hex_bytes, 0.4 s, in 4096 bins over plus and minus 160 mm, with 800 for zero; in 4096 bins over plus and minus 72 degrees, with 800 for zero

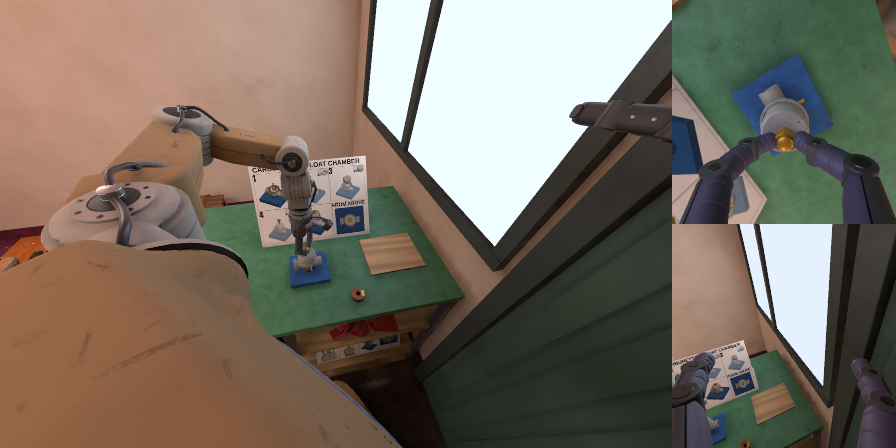R 272 74 167, 15 27 95, 97 16 -20, 126, tips 0 -74 146, 0 74 147. L -93 544 441, 0 100 0, -28 0 -96, 12, tips 0 16 145, 0 -13 146. Base. Head 49 45. Camera 668, 0 70 71, 100 0 0

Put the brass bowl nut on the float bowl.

8008008008008008000008008008008008008008028028167FF800864FFA800800800800800800800800800800800
